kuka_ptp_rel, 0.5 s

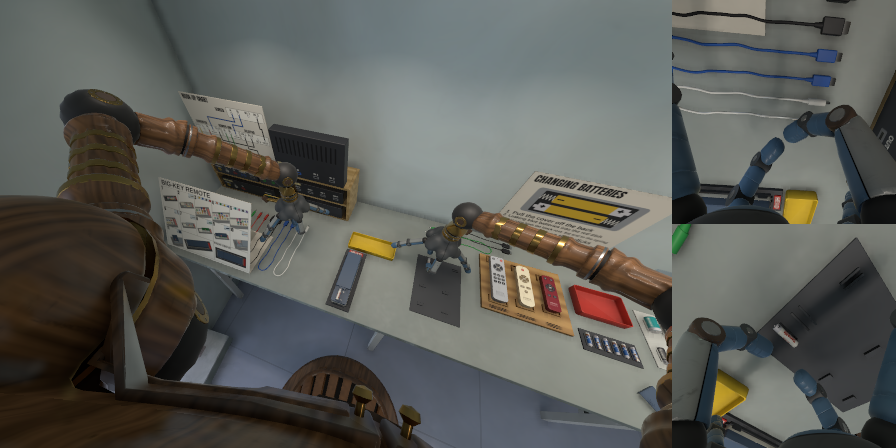R joints 44 76 -109 99 75 -69 -121, 650 -169 44, 0 9 -100, -100 0 0, 42, tips 0 -31 163, 146 0 157, 0 31 163, -146 0 157. L joints 57 99 -127 108 87 -52 -81, 594 382 79, -1 0 -100, 64 77 -1, 7, tips 0 13 163, 146 0 158, 0 -13 163, -146 0 158. Torso joints 401. Base. Head 20 52. Camera 109 27 839, 58 21 -79, 34 -94 0

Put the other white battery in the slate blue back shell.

R: PTP_REL {A1 0.13, A2 -0.65, A3 -0.26, A4 -2.06, A5 0.02, A6 0.67, A7 -1.98}
L: PTP_REL {A1 0.03, A2 0.05, A3 0.02, A4 0.08, A5 -0.01, A6 0.00, A7 0.04}
L: GRIP(6.9)
